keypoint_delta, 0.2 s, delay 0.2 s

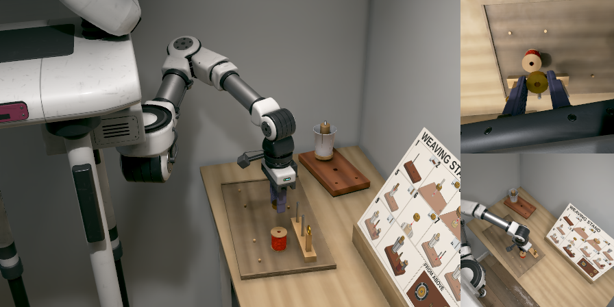R 86 876 1228, 0 100 0, -31 0 95, 31. Base. Camera 1857, -2 51 86, 100 4 0

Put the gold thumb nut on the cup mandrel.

R508496521501499504500499495 B500500500
